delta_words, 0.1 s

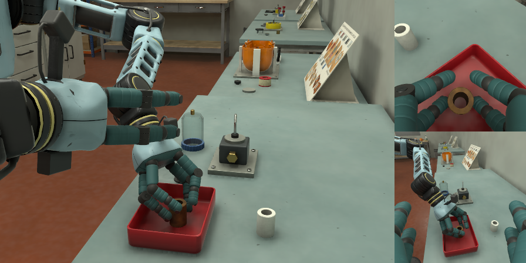R -91 147 462, 35 24 91, 93 1 -36, 112, tips 19 -66 131, 19 66 131, -19 66 131, -19 -66 131. L -29 368 619, 44 70 -56, -79 0 -62, 16, tips 18 19 130, 19 -13 128, -19 -21 130, -19 22 131. Base. Camera 410, 0 35 93, 100 0 0

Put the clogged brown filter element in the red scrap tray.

R tipaway 0 L right 1 up 9 open 38t500517502i500478503m500485501r500514501
